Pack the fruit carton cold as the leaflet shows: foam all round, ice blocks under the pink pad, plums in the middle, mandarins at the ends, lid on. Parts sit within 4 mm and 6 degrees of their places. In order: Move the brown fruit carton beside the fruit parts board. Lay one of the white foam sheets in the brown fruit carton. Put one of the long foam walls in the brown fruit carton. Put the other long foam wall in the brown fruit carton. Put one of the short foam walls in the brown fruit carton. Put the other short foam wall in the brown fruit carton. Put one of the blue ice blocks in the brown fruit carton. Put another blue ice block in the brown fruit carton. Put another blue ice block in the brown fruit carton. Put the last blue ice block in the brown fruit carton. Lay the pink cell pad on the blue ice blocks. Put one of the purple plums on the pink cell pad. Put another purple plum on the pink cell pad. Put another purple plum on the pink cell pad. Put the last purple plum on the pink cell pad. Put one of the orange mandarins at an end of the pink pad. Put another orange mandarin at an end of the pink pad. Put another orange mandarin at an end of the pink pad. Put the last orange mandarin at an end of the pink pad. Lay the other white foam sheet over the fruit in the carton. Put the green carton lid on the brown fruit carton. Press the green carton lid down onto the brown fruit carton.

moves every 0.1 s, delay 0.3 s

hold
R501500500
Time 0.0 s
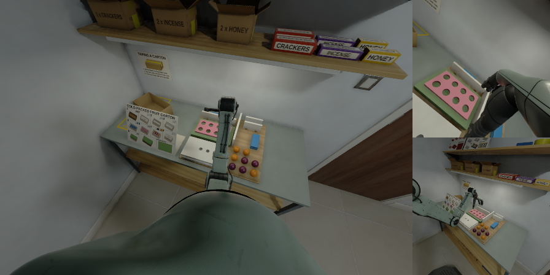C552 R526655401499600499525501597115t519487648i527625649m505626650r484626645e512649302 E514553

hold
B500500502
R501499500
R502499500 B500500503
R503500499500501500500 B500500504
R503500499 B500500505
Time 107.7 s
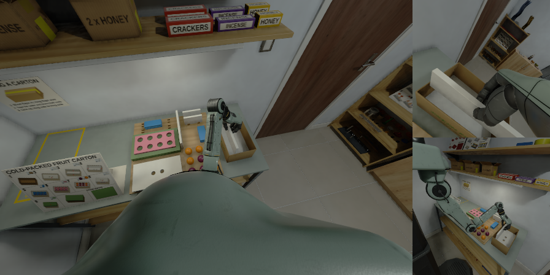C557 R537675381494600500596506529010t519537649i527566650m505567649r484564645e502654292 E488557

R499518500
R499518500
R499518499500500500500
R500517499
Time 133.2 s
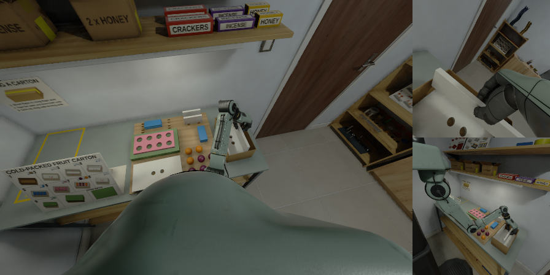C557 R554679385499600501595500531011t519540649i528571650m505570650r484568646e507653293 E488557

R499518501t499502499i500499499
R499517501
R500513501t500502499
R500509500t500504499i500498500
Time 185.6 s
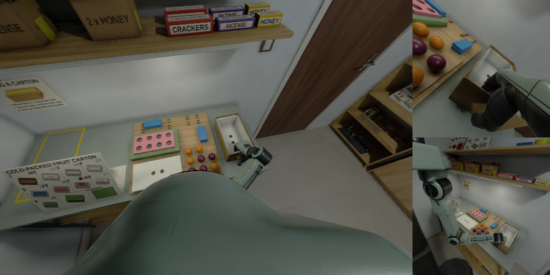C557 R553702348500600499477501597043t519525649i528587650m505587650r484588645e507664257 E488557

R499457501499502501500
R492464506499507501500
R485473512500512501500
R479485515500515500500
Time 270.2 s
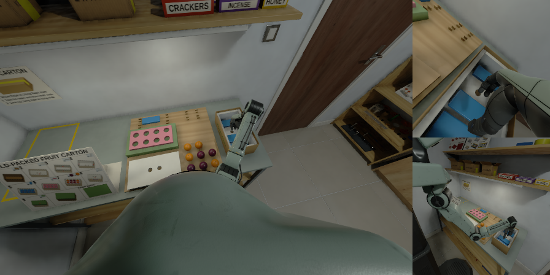C557 R549680380506596472478528593074t520509649i531602650m508603650r487548580e521649295 E488557

R461478511505501502500
R452489511504501501500
R448496510
R448498510502500501500
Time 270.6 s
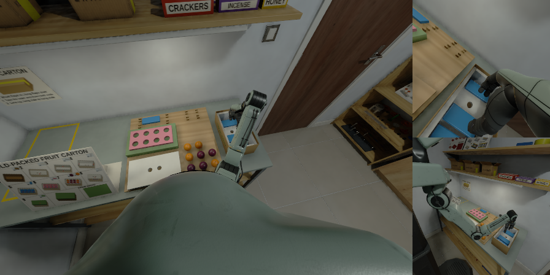C557 R542663384503599484477517596074t520509649i531602650m508603650r487548580e521648298 E488557

R450498510503500501500
R451498509503500501500
R451498509503500501500
R450498510503500501500
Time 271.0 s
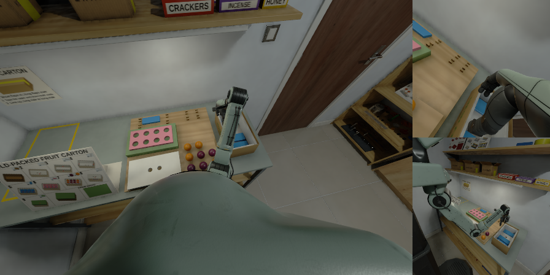C557 R520660389502599488478512597074t520509649i531602650m508603650r487548580e511649299 E488557

R449498510503500501500
R450498510503501501500
R450497510
R450498510502500501500
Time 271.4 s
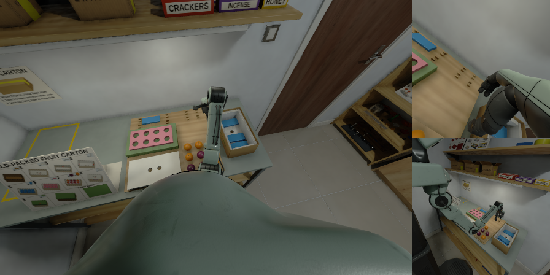C557 R498659393501600492478508597074t520509649i531602650m508603650r487548580e502650299 E488557

R450500510503500501500
R451503511503500501500
R451505511502500501500
R449507511502500501500
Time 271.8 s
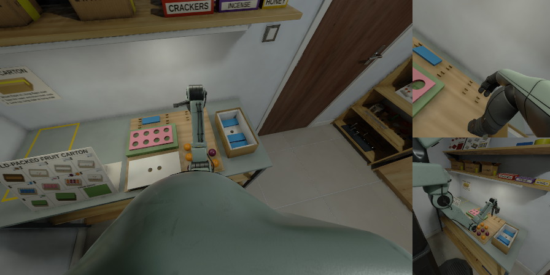C557 R476658398501600495479505598074t520509649i531602650m508603650r487548580e492649301 E488557

R448509511
R449510511
R452510511
R452511512502500501500
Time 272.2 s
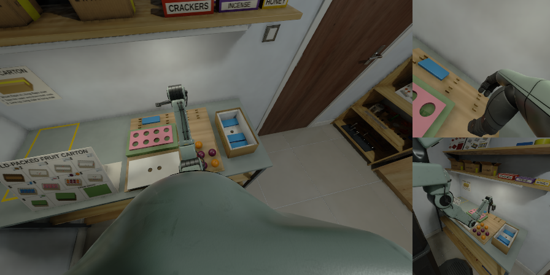C557 R454660403500600498479502598074t520509649i531602650m508603650r487548580e482647303 E488557

R452512512
R452512512
R451510512
R453512511
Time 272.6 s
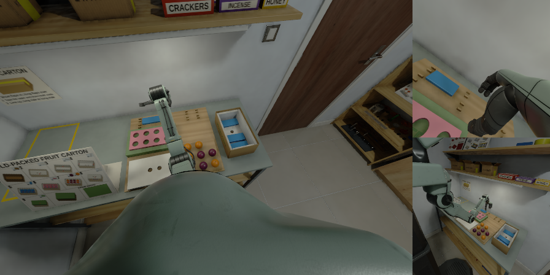C557 R432664408500600499479501598074t520509649i531602650m508603650r487548580e472642306 E488557

R457515510
R465520509
R476526507502500501500
R486530504
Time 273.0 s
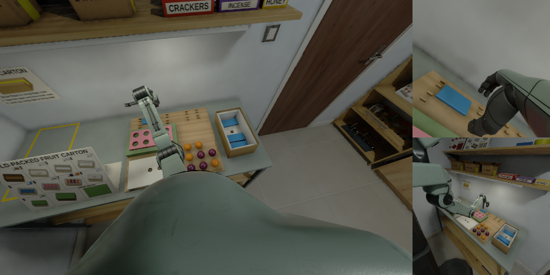C557 R410670414500600499479501598074t520509649i531602650m508603650r487548580e461633311 E488557

R495531503
R500529502
R503528501
R503523501
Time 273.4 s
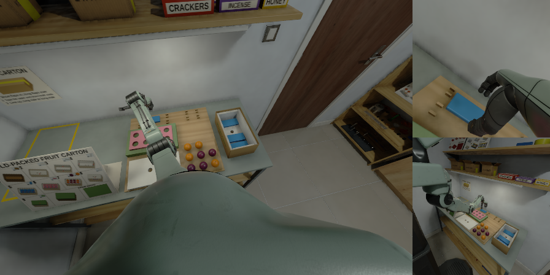C557 R398681416499600500479500598074t520509649i531602650m508603650r487548580e454626314 E488557

R502516501
R501509500
hold
hold
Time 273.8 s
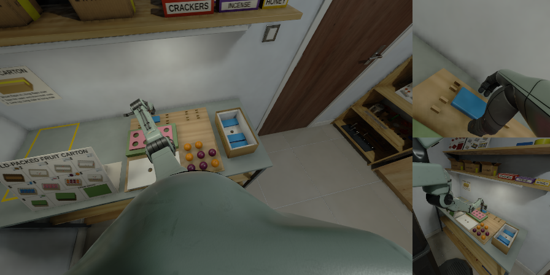C557 R398692417499600500479500598074t520509649i531602650m508603650r487548580e454625314 E488557

hold
hold
R500502501
R499503501
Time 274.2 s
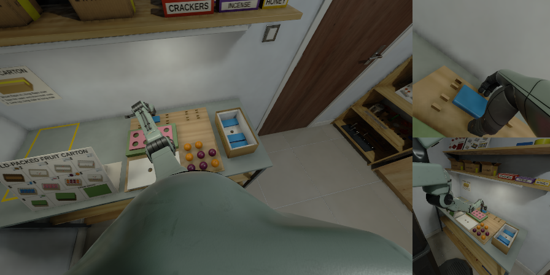C557 R398695417499600501479499598074t520509649i531602650m508603650r487548580e454625314 E488557

R499502501
hold
hold
Rt500501500i500499500m500498500
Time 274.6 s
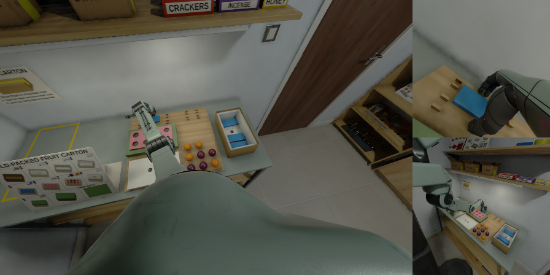C557 R398695417499600501479499598074t519509649i531602650m508603650r487548580e453624315 E488557

Rt500505500i500496500m500495500
Rt500508500i500492500m500491500
Rt500511500i500490500m500494500
Rt500510500i500496500m500495500
Rt500503500i500496500m500495500
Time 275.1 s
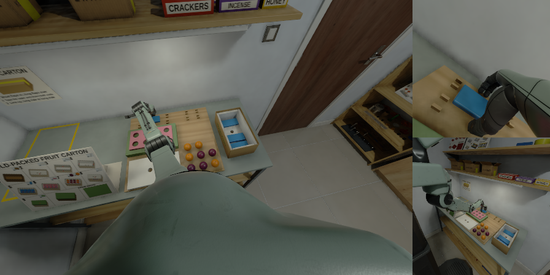C557 R398695417499600501479499598070t519510649i531600650m508600650r487548580e453624315 E488557

Rt500503500
Rt500503500
Rt500505499i500497499m500498499r500500499
Rt501515498i500493499m500493498r500500497
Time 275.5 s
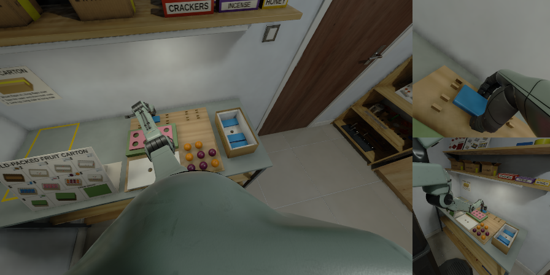C557 R398695417499600500479499598055t519518649i531592650m508592650r487548580e453624315 E488557

Rt502521496i499490498m500490497r500500496
Rt501518497i499492499m500492498
Rt501516498i499492499m500492498r500500496
Rt501512499i500494500m500493499
Rt500510499i500495499m500495499r500500497
R500500500t500506499i500496499m500496499r500501497
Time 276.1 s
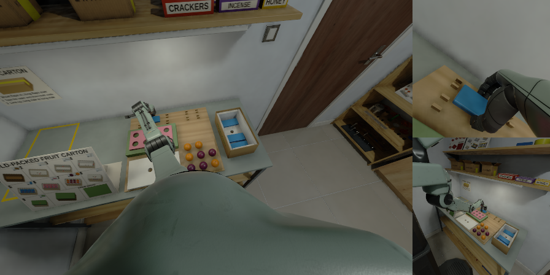C557 R398696417499600500479499598051t520520649i530590650m508590650r487548576e453624315 E488557

R501496500t500505499i500497499m500497499r500501497
R502490499t500504500i500498500r500501498
R503482498m500498500r500501500
R503476498t501508500i499497500m500497500
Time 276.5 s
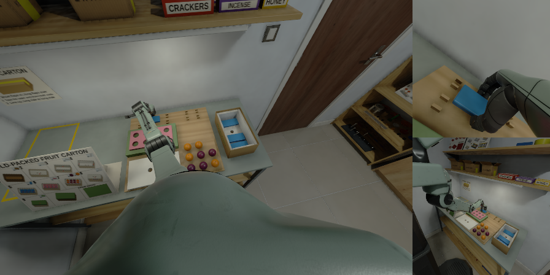C557 R398695417499600501479499598051t519519649i531590650m508590650r487548572e453624315 E488557

R503470498t501509499r500501500
R505465498t501507499r500501499
R513464497t500506499
R523468495t500504500i500497500m500497499r500500501
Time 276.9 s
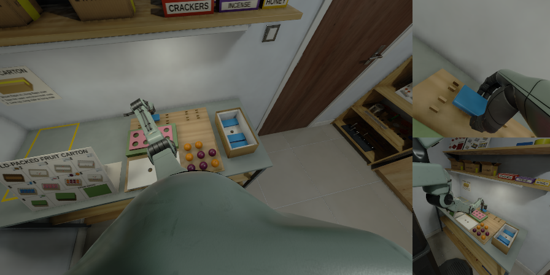C557 R399689417499600501479499598052t519519649i531590650m508590650r487550571e455628313 E488557

R534476493i500498500r500499502
R542485493t500504500r500499503
R546490493m500498499
R547491492t500504499r500499502
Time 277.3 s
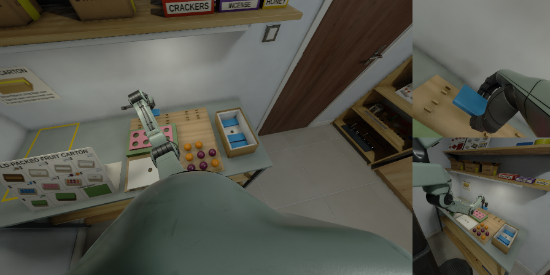C557 R405674415499600501479498598052t520519649i530590650m508590650r487551570e458632311 E488557

R549491490m500499500r500499502
R550491489
R549491490t500506500m500497500
R548492491t500507499i500497499r500501498
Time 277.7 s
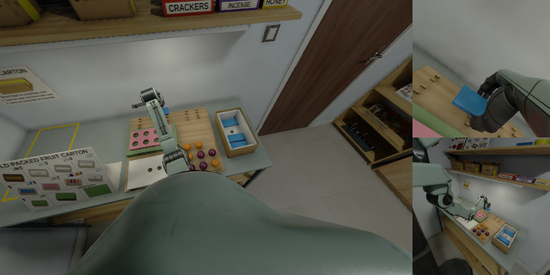C557 R424668411498600502479498598053t520518649i531590650m508590650r487550573e469640307 E488557

R548492491
R548492490t500506500r500501497
R548491490499499499500
R549492491m499496499
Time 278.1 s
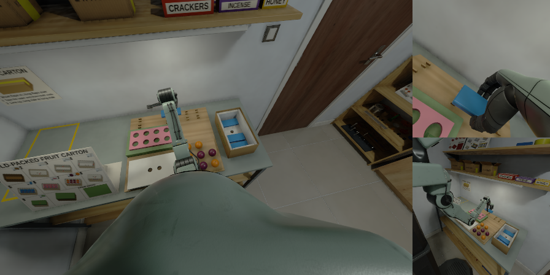C557 R445664407498600502479498598052t520519649i531590650m508590650r487549574e479646302 E488557

R549492492
R549492492m500497499
R550493493t500505499i500498500
R550494494m500498499r500500501
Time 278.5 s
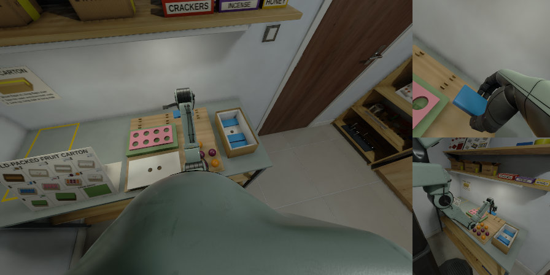C557 R467661403499600501478498598052t519519649i531590650m508590650r487550572e488650300 E488557

R549496493
R548498492
R549499492t501507499i500497499m500496499
R549500493t501508499r500500499
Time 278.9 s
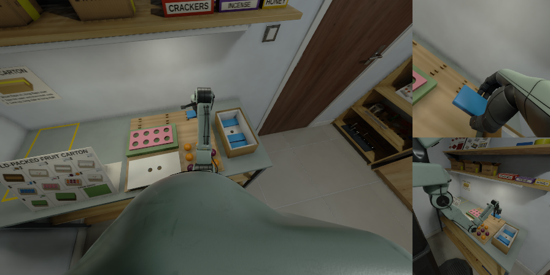C557 R488658399499600501478499598052t519518649i531590650m508590650r487550572e498651298 E488557

R549501494500499500500r500501498
R549502494t500509499i499496500m500495499r500501497
R549503495499500499500i499495500r500501497
R549503496499500499500t500510499
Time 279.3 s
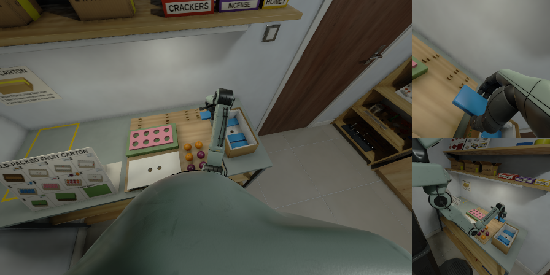C557 R510657396499600501478499598052t520519649i531590650m508590650r487550572e507651297 E488557

R545503496t500509499r500501498
R538505496500500499500t500508499i500496499
R527511498t500507499m500496499
R516516499t500506500i500497500r500499501
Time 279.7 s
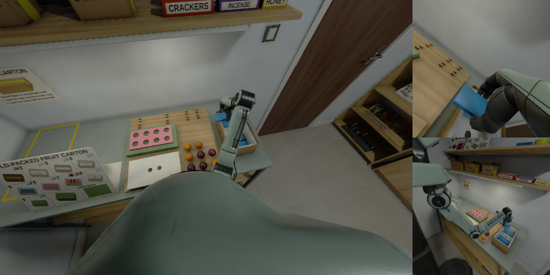C557 R532659393499600500477499597051t520519648i531590650m508590650r487551569e517649297 E488557

R507516500m500497499r500499502
R501511500t501507500
R500505500
Rt501506499i500498499r500499501
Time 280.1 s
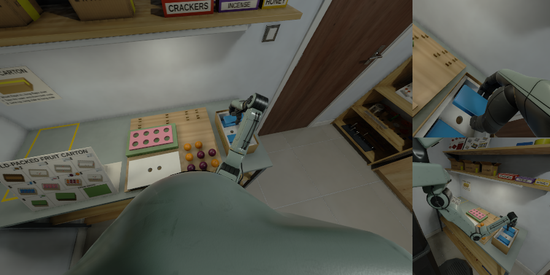C557 R545663392500600500477500597052t519519648i531590650m508590650r487552568e522649295 E488557

Rt500505500m499498500r500499502
R499500500500499500500t500504500i500498500r500499503
Rt500506499
Rt500507499i500497500m500496499r500500501
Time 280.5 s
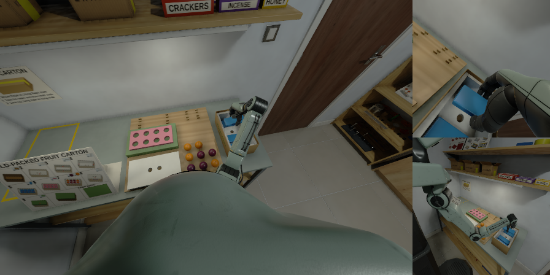C557 R545667392500600500477500597052t520519649i531590650m508590650r487551570e522649294 E488557

R500500500t500506499m500497499r500500499
R500504500
R499510500t500504500i499498500r500500501
R499518500
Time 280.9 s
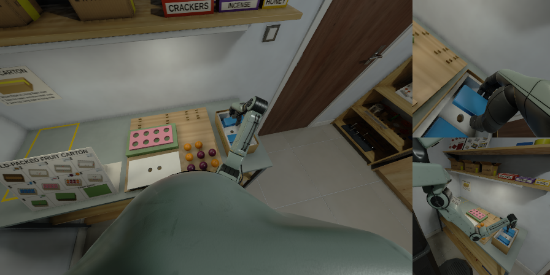C557 R545667392500600500476500597052t520519649i531590650m508590650r487550572e522649294 E488557

R499524500
R500529500
R501530500
R500527500
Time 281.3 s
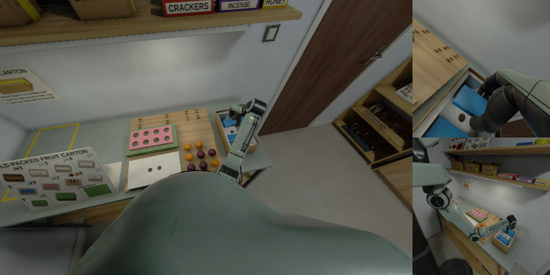C557 R545671392500600500476500597052t520518649i531590650m508590650r487550573e521650293 E488557

R500520500
R500514500m500498500
R501509499r500499501
R500504499
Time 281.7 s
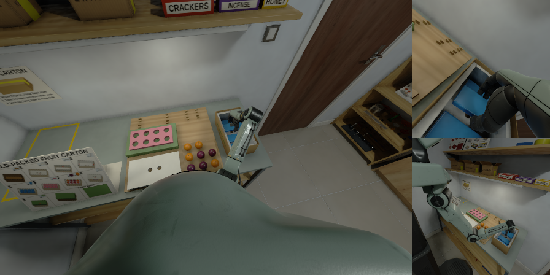C557 R545684392500600500476500597052t520518649i530590650m508590650r487550573e519653290 E488557

R500501500
Rt499504499r500500501
Rm500498499
Rt500502500i500499500m500499500
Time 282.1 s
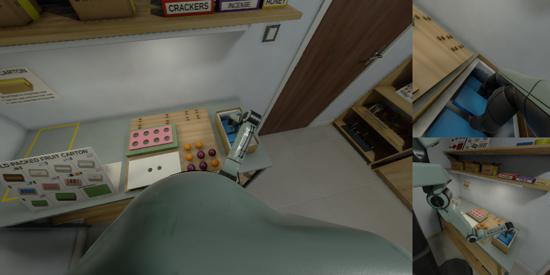C557 R545689392500600500476500597053t520518649i530590650m508590650r487549574e519653288 E488557

Rt500501500
Rt501500500i500501500m500501500r500500499
R500499500t501500500
Rt501499500i500501500m500501500
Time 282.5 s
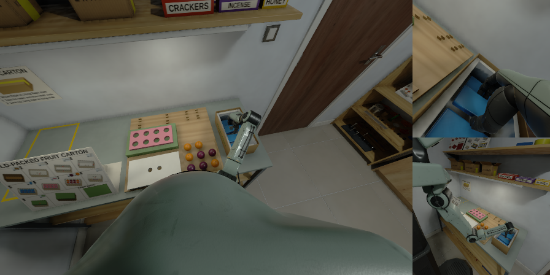C557 R545689393500600500476500597053t519518649i530590650m508590650r487549575e519653289 E488557

Rt500498500i500502500m500502500r500500501
Rt500496500i500506500m500506500r500499503
Rt500498500m500505500r500499504
Rt499500500i500503500r500500504
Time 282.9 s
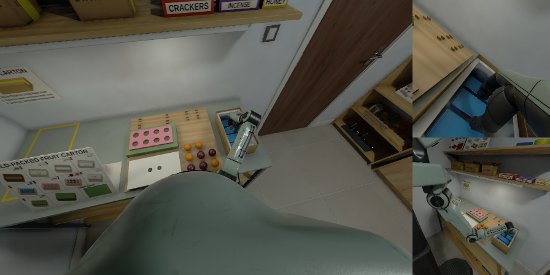C557 R545689393500600500476500597054t520517649i530591650m508591650r487549574e519653289 E488557

Rt500501500
Rr500500502
R500499500
R500497500
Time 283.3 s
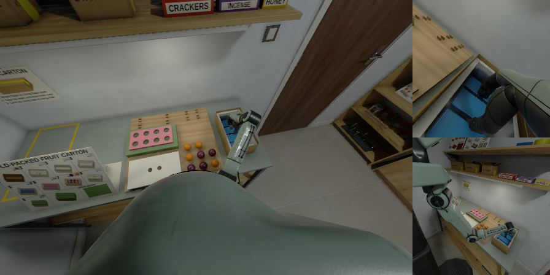C557 R545689393500600500476500597062t520515649i530597650m508596650r487548578e519653289 E488557

R500493500
R500489499
R500483499
R500477499
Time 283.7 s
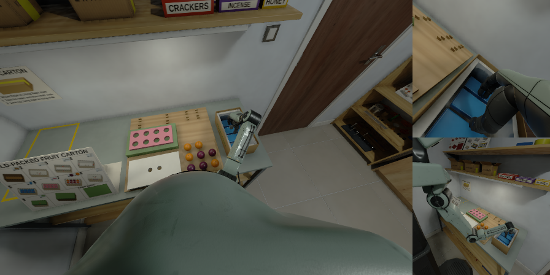C557 R545688393500600500476500597062t520516649i530596650m508597650r487548580e519653289 E488557

R499471499
R498467497
R496469496499501501500
R495475496498501501500
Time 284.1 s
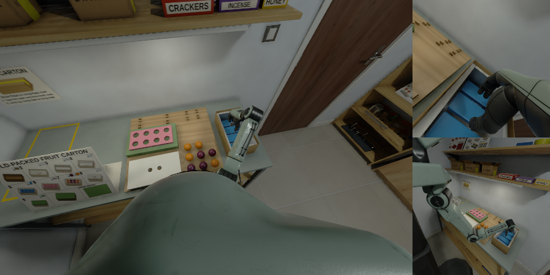C557 R545679392500600501476499597062t520516649i530596650m508597650r487548580e519652290 E488557

R495482497
R497488499
R498494499
hold
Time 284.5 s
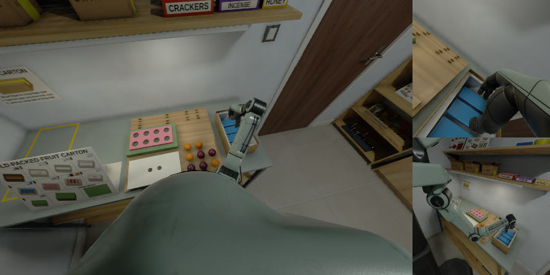C557 R543667390500600500477500597062t520516649i530596650m508597650r487548580e521651293 E488557

R500500500
hold
hold
hold
R495500499500499500500
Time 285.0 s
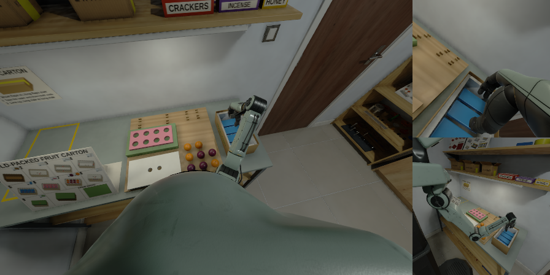C557 R543664390499600499477501597062t520516649i530596650m508597650r487548580e521650294 E488557

R488499499500498500500
R480498498500497500500
R474497498500497500500
R467497497500495500500
R460497496500494500500
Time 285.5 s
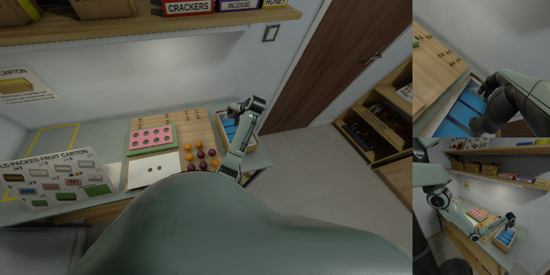C557 R540664390499600499475501597062t520516649i530596650m508597650r487548580e520650294 E488557

R453495495500493500500
R449494494500493500500
R449495494499493501500
R449496495499492501500
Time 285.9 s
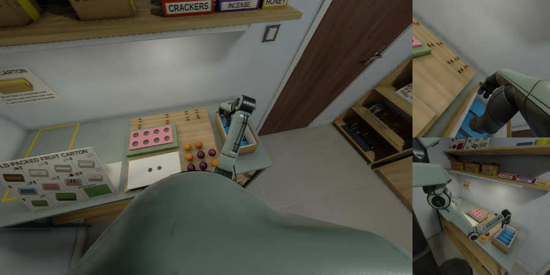C557 R526663389500600499469501595062t520516649i530596650m508597650r487548580e514652293 E488557

R450496495500492500500
R449497493500492500500
R449498492500492501500
R449499493500492501500
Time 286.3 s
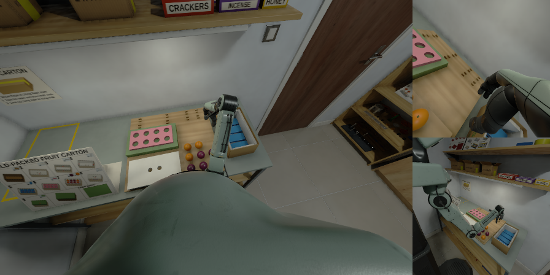C557 R503661386500600499458501591062t520516649i530596650m508597650r487548580e506654292 E488557

R450501494500491501500
R450503494499491501500
R450504494499492501500
R450505494500492501500
